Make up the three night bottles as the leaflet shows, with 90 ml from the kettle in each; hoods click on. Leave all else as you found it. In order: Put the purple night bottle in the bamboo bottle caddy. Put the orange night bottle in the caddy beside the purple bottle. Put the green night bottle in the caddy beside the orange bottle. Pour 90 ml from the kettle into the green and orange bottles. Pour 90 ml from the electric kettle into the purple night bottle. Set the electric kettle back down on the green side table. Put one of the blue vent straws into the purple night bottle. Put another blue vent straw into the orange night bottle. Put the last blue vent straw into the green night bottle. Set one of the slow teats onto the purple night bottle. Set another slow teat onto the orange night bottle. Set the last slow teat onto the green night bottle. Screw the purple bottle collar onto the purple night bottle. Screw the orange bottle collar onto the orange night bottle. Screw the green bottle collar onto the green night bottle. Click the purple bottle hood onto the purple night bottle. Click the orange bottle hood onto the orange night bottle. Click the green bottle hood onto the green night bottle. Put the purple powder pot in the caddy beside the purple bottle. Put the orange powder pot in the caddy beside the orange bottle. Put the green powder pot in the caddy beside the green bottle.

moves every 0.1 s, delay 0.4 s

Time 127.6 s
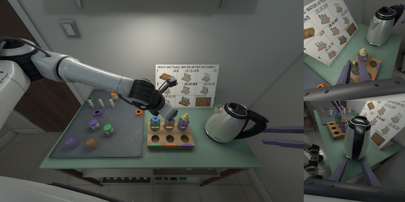C544 R630607307440568541556500583055e640539214 L530596331548579538561501421025e424523312 E512544

L500512500
L500509499
L500506500
hold
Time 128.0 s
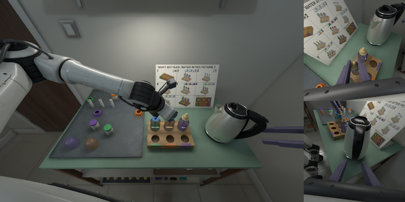C544 R630607307440568541556500583055e640539214 L530597331548579538561500421025e425525312 E512544

hold
L500501500500500500519
hold
hold
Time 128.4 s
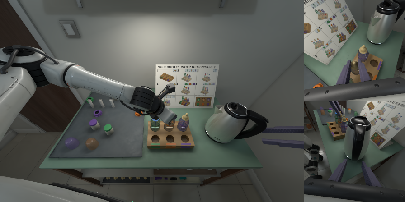C544 R630607307440568541556500583055e640539214 L530602331549579538561500421025e425528312 E512544

hold
hold
hold
L499497500
